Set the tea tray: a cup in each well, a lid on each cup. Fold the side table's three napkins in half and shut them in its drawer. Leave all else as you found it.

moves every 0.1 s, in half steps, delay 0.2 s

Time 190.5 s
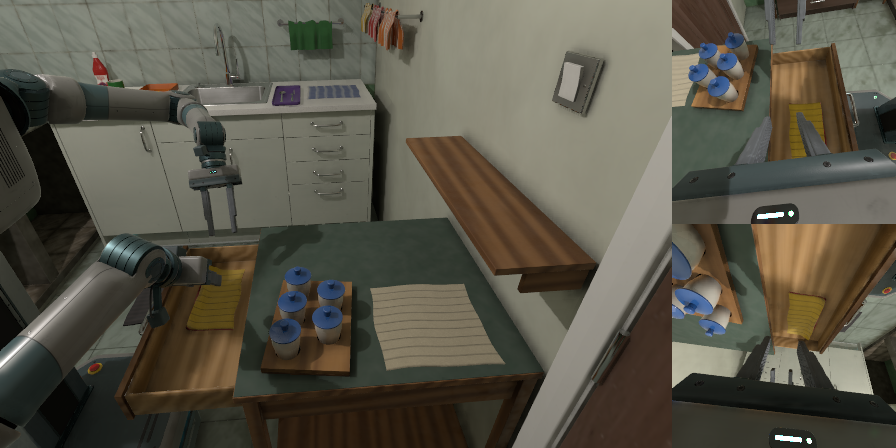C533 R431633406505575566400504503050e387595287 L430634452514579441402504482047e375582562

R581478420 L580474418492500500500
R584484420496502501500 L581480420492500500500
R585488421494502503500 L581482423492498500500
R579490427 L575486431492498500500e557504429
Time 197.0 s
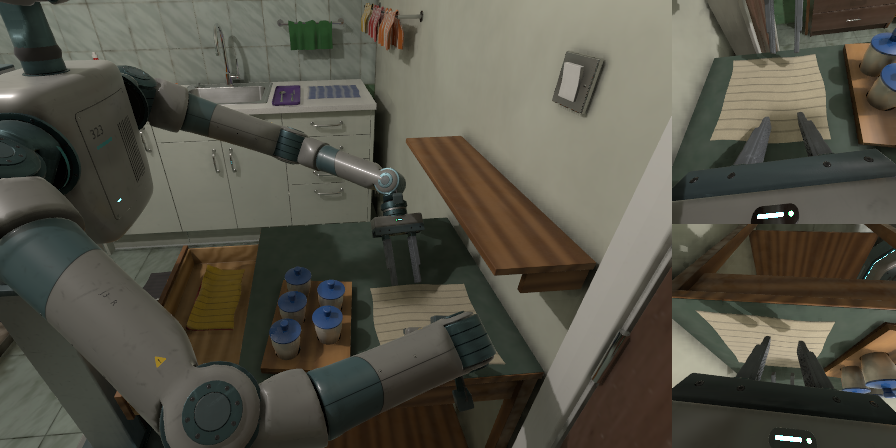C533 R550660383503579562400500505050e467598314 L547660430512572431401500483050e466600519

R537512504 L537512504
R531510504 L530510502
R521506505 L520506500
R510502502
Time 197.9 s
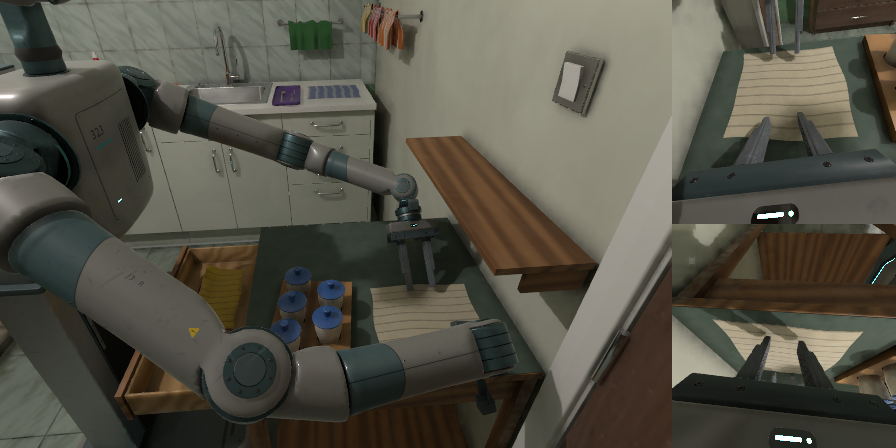C533 R558664384503579561400500505050e473597323 L556664431512572432401500483050e470599510

R497500503 L497500497
R497502506 L497502497
R497504508 L499502496
R498504507 L499502496
R497504506 L497502494
R497504506 L497504494
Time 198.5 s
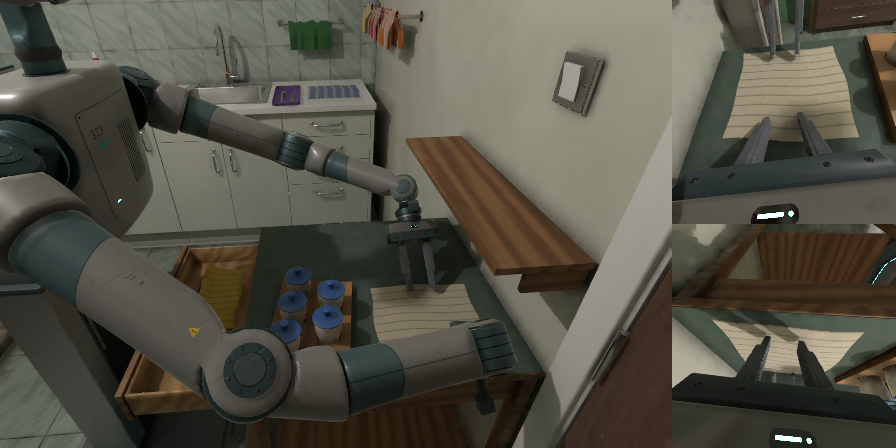C533 R558665385503579561400500505050e473598324 L556664430512572432401500483050e470599509

R496504507 L499504496
R498504507 L499504496
R498504507 L499504496
R498504507
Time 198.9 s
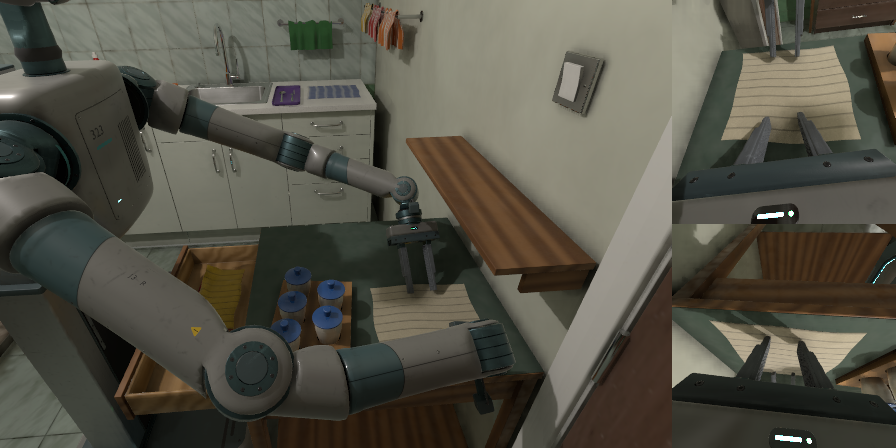C533 R558666386503579561400500505050e473598325 L556665429512572432401500483050e470599507

hold
hold
L497504497
hold
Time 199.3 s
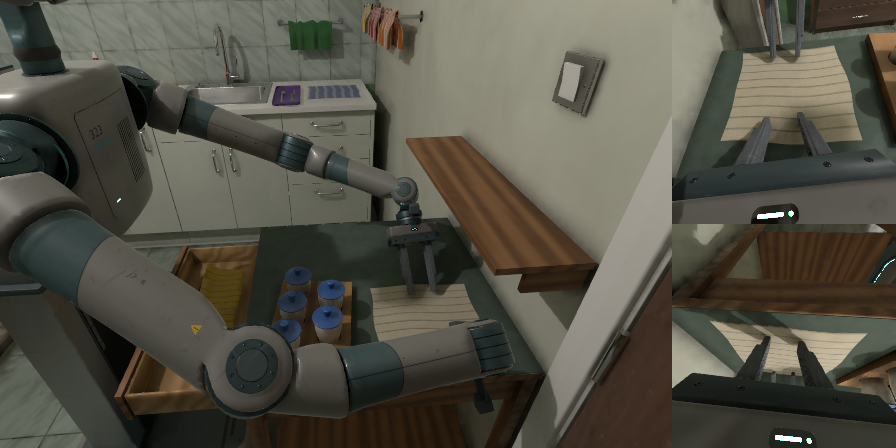C533 R558666386503579561400500505050e474598326 L556665429512572432401500483050e470599506

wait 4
R497504506500500500492 L497504497500500500492
hold
R497504506500500500490 L497504497500500500490
L497506497
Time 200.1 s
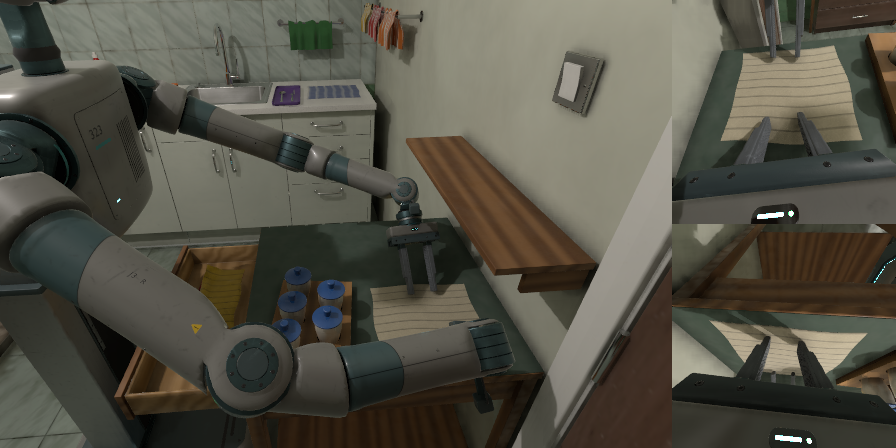C533 R558666386503579561400500505042e474598326 L556666428512572432401500483042e470599506

R496504504500500500509 L497506497500500500509
L496504498
hold
R496506504 L496506498
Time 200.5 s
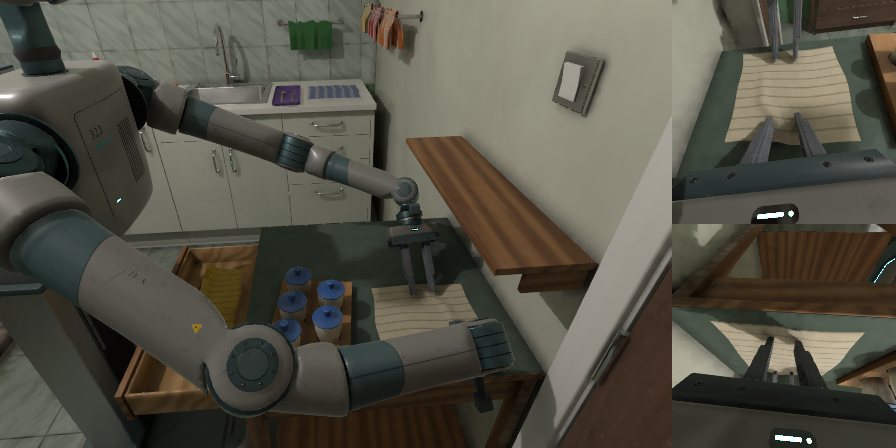C533 R558666386503579561400500505044e474598326 L556666428512572431401500483044e471600506

R496506504500500500492 L496506498500500500492
hold
hold
hold
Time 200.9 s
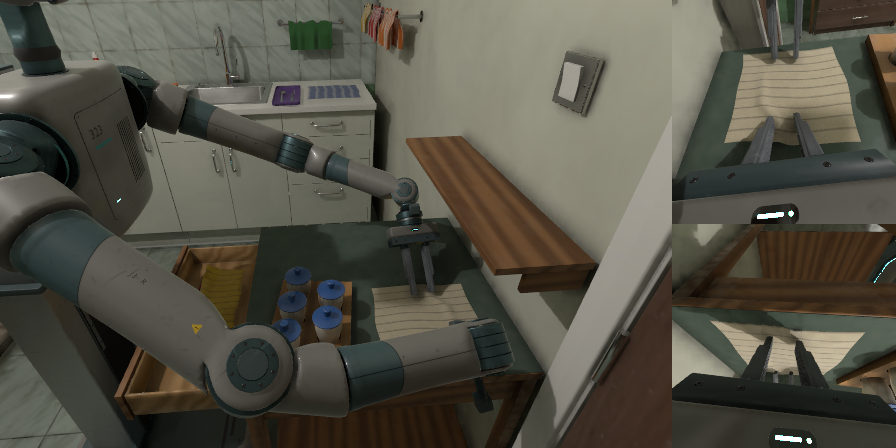C533 R558666386503579562400500505036e474598326 L556666428512572431401500483036e470600506

R497506503500500500495 L497506500501500501495
hold
L499508499
hold
